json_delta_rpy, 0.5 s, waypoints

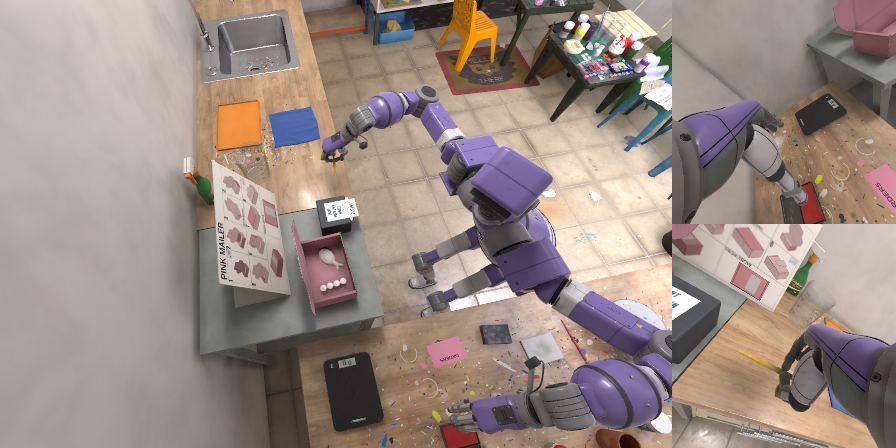R 474 -425 92, 0 0 -100, 98 -20 0, 0, tips 17 37 106, 19 55 107, 6 45 65, -10 42 57. L 340 456 168, 0 0 -100, -100 0 0, 96, tips 15 12 123, 21 -106 124, 4 -106 125, -13 -107 122. Base. Camera 633 324 1065, -9 -44 -89, -97 25 -3

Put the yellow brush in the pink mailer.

{"right": {"position": {"x": 66.2, "y": 198.9, "z": 6.0}, "rotation": {"roll": 0.4, "pitch": 0.2, "yaw": 17.3}, "thumb": {"thumb_x": -0.5, "thumb_y": 3.1, "thumb_z": -1.2}, "index": {"index_x": 0.7, "index_y": -4.7, "index_z": -2.9}, "middle": {"middle_x": 0.0, "middle_y": -0.5, "middle_z": 0.4}, "ring": {"ring_x": 0.0, "ring_y": -0.3, "ring_z": 0.5}}, "base": {"forward": 0.0, "left": -0.1, "turn_left": 0.0}}
